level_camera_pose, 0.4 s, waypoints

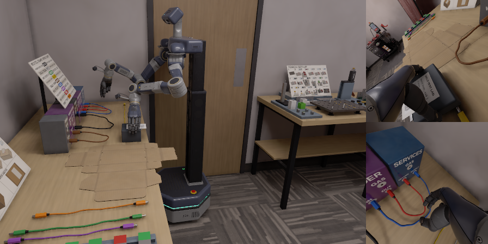R -578 524 1954, -1 92 -40, -47 35 81, 29, tips 15 25 125, 23 68 125, 6 69 126, -10 40 66, -22 39 59. L -296 603 1501, -7 100 -1, -14 0 99, 96, tips 18 15 121, 21 -116 118, 3 -114 122, -13 -114 118, -28 -108 100. Base. Camera 667, 1 35 94, 100 -2 0
R355631738499592460453535581029t500500500i500500500m500500500r500500500l500500500 L426651625493600499486500599096t500500500i500500500m500500500r500500500l500500500 B500500500

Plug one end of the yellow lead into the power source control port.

R356631739499592460453535581029r500500499 L418647624493600499495501600096t498463503i500521506m501514502r501507502l500501501
